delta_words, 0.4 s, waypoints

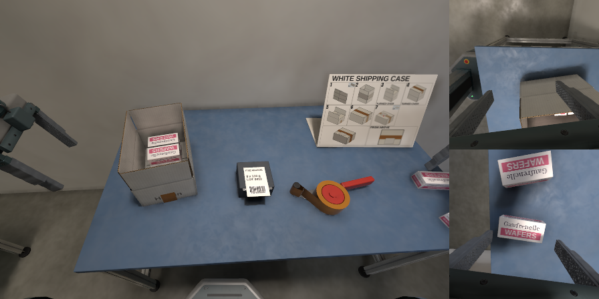R 782 569 397, 0 100 0, -100 0 4, 128. L -408 408 297, 20 98 5, -22 0 97, 128. Base. Head 0 50. Camera 1455, 0 77 64, 100 0 0

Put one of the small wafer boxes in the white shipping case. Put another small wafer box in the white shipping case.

R right 8 down 83 near 4 L right 0 tipaway 0 B500500500
